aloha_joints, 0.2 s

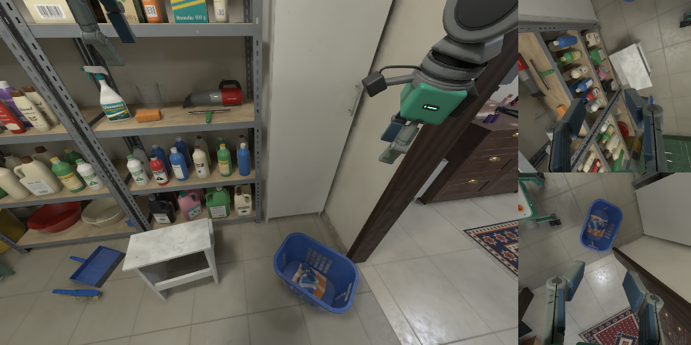R joints 170 14 17 119 -29 -44 -34, 441 -249 1193, 25 -1 -97, 88 -41 23, 50. L joints 166 25 38 98 -44 -67 -48, 494 227 1349, 42 0 -91, -91 0 -42, 50. Torso joints 367. Base. Head 0 39. Camera 128 1 1382, 78 0 -63, 0 -100 0
[2.902, 0.429, 0.666, 1.715, -0.772, -1.169, -0.841, 0.43, 2.967, 0.241, 0.293, 2.075, -0.505, -0.774, -0.589, 0.43, 0.367, 0.000, 0.000, 0.000, 0.001, 0.680]

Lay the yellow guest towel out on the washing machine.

[2.903, 0.431, 0.665, 1.717, -0.773, -1.169, -0.841, 0.43, 2.969, 0.349, 0.415, 1.995, -0.625, -0.927, -0.592, 0.43, 0.367, 0.000, 0.000, 0.000, 0.000, 0.680]
